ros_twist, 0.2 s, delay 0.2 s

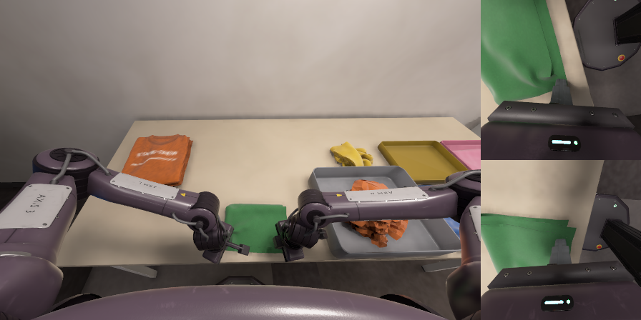R 287 -143 17, 7 7 -100, -98 -17 -8, 0. L 287 55 16, 11 -11 -99, -90 41 -14, 0. Base. Head 0 50. Camera 130 0 681, 64 0 -77, 0 -100 0

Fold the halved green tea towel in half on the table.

right_twist: {linear: {x: -0.001, y: -0.003, z: 0.002}, angular: {x: 0.00, y: 0.00, z: 0.00}}
right_gripper: {position: 0.000}
left_twist: {linear: {x: 0.000, y: 0.000, z: 0.000}, angular: {x: 0.00, y: 0.00, z: 0.00}}
left_gripper: {position: 0.000}
cmd_vel: {linear: {x: 0.000, y: 0.000}, angular: {z: 0.00}}
head: {pan: 0.00, tilt: 0.00}
